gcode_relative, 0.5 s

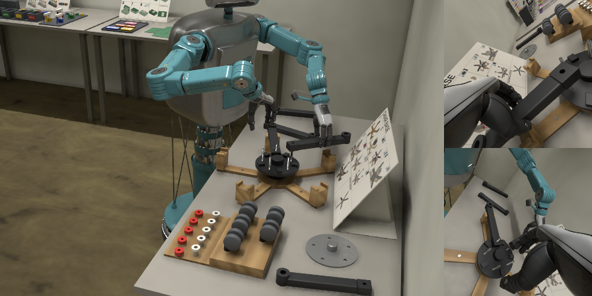R 465 -349 244, 0 0 -100, 26 96 0, 60, tips 15 9 125, 24 84 126, 6 84 126. L 594 -129 128, 1 0 -100, -79 62 -1, 28, tips 15 -24 124, 24 -67 125, 6 -67 126. Base. Camera 1232 -1697 941, -50 73 -46, 82 57 2

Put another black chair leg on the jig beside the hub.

T1 G91 G1 X0.0 Y0.0 Z0.0 A0.0 B0.0 C0.0 S60.2
T2 G91 G1 X0.3 Y0.0 Z-6.0 A0.0 B0.0 C0.0 S13.1
